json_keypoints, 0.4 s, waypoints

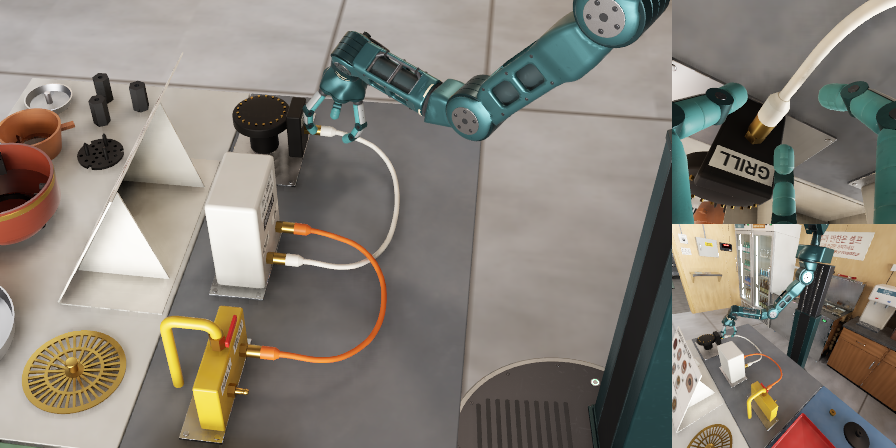R 525 -333 874, 25 -2 -97, 8 100 0, 63, tips 0 -41 153, 34 20 153, -34 20 153. Base. Camera 363 1191 2070, 8 -72 -69, -100 -8 -3
{"arm": {"points": [494.8, -330.1, 990.7, 521.4, -373.7, 874.5, 527.8, -291.3, 874.4], "thumb": [0.0, -40.8, 152.6], "index": [33.8, 19.5, 152.5], "middle": [-33.8, 19.5, 152.9]}, "base": [0.0, 0.0, 0.000]}

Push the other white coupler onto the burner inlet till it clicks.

{"arm": {"points": [467.2, -338.6, 1011.4, 491.6, -408.6, 894.4, 494.4, -270.3, 893.9], "thumb": [0.0, -69.8, 152.7], "index": [60.7, 35.3, 152.8], "middle": [-60.9, 35.4, 153.1]}, "base": [-0.1, 0.0, 0.000]}
